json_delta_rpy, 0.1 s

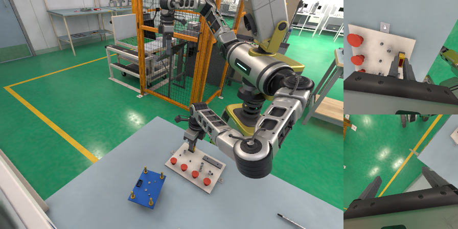R 377 -317 359, 0 0 -100, 0 100 0, 110. L 322 109 43, 0 0 -100, -75 -67 0, 13. Base. Camera 565 616 647, -20 -76 -61, -98 21 6

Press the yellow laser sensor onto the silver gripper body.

{"left": {"position": {"x": 2.4, "y": 1.2, "z": 20.4}, "rotation": {"roll": -0.1, "pitch": 0.0, "yaw": -2.8}, "grip": 0.00}}
